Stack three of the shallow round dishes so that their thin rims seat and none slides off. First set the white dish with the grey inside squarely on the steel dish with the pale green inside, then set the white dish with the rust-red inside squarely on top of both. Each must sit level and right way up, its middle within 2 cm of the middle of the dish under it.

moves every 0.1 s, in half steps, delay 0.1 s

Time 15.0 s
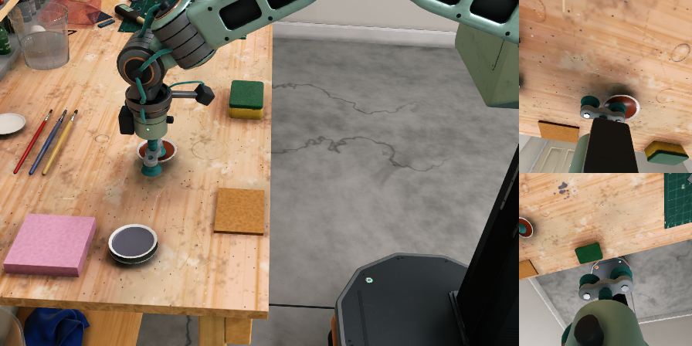C539 R498600513500600499503501600040e553529557 L463650439500600502502498600000e534557435

L498454410
L496470394
L496484390
L496496388
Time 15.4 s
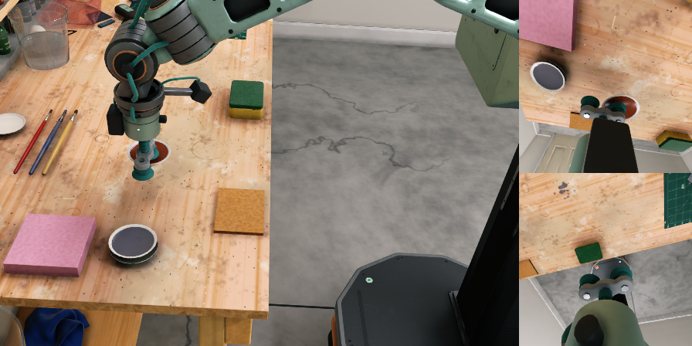C539 R499600513500600499503501600040e553529557 L462642419500600502502498600000e536555424

L496504390
L497510400
L499514416
L499514436
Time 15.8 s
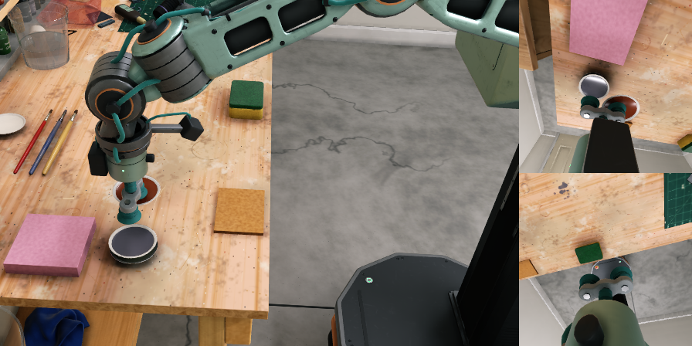C539 R499600513500600499503501600040e553529557 L462643397500600502502498600000e535561412

L497512454
L497508474
L499504488
L501502494492500501500
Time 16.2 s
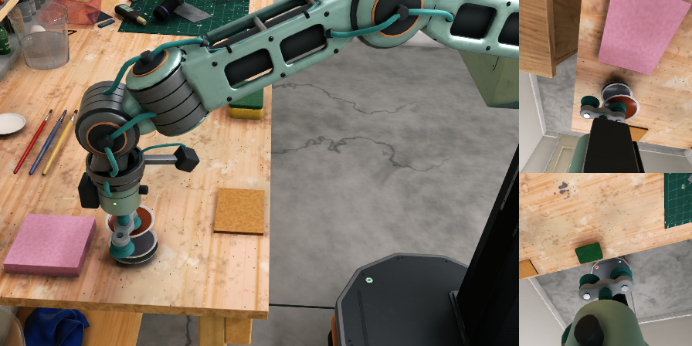C539 R499600513500600499503501600040e553529557 L461645389500600502502498600000e535565409

hold
L500500500492500501500
hold
hold
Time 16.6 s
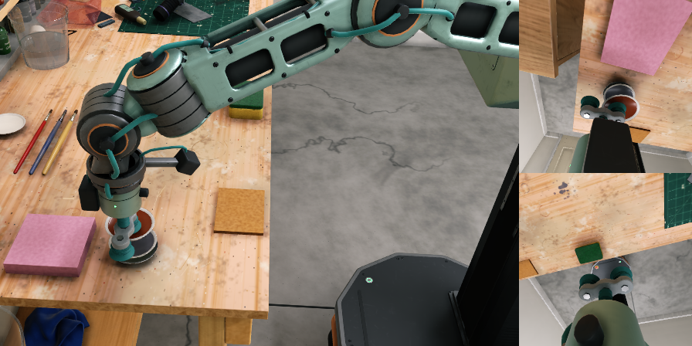C539 R499600513500600499503501600040e553529557 L462645388500600500502500600000e535564409

L498516502
L500530502
L500532502
L500524502
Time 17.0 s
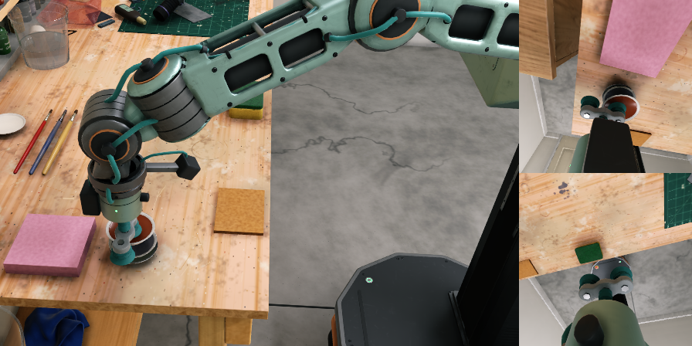C539 R499600513500600499503501600040e553529557 L462649388500600500502500600000e534567409

L500518500
L500512500498500500530
hold
hold
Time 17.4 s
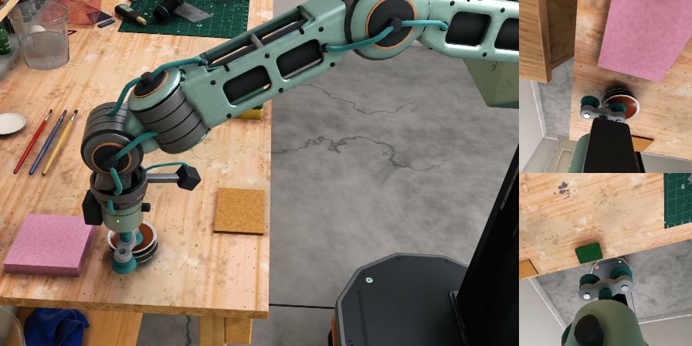C539 R499600513500600499503501600040e553529557 L462652388500600502502498600000e534569408

hold
hold
hold
hold
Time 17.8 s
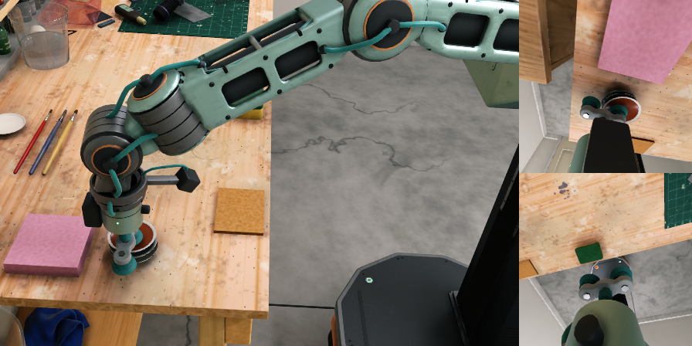C539 R498600513500600499503501600040e553529557 L461653388500600500502500600040e534569409

hold
L500502500
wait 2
L502490500
L502476500
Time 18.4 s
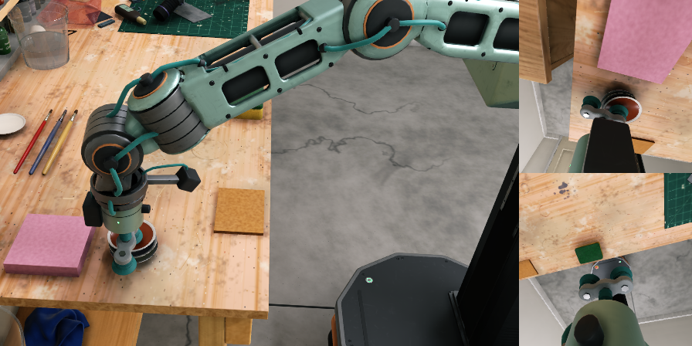C539 R499600513500600499503501600040e553529557 L462653388500600500502500600040e534568410

L502456502
L506440503
L517426506
L527420507
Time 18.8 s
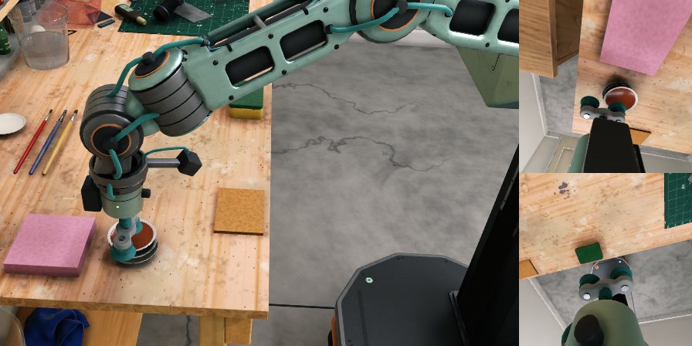C539 R498600513500600499503501600040e553529557 L462645388500600500502500600040e536562410

L533428508
L533444508
L527464507
L521478506
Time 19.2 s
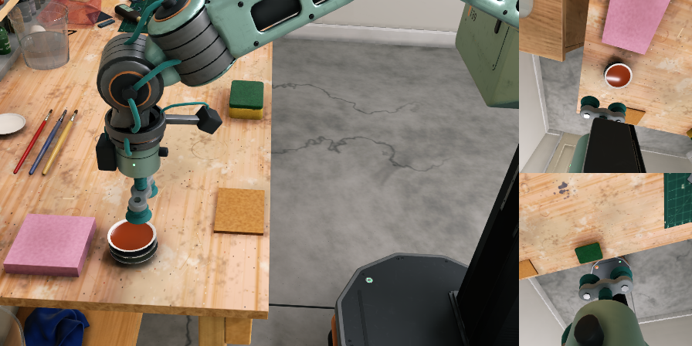C539 R499600513500600499503501600040e553529557 L469629390499600499502501600040e542544413

L510490503
hold
L500500500
hold
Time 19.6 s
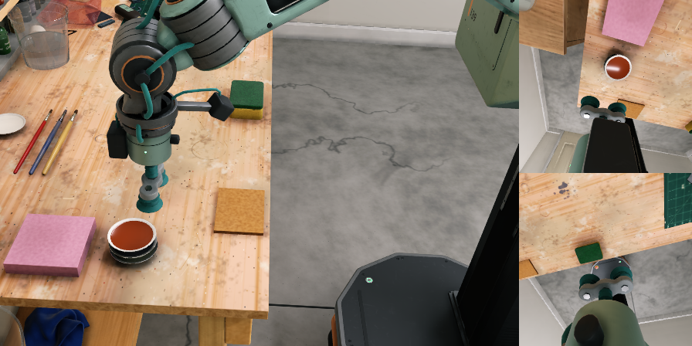C539 R499600513500600499503501600040e553529557 L471627391499600500502500600040e543543414

hold
hold
hold
hold
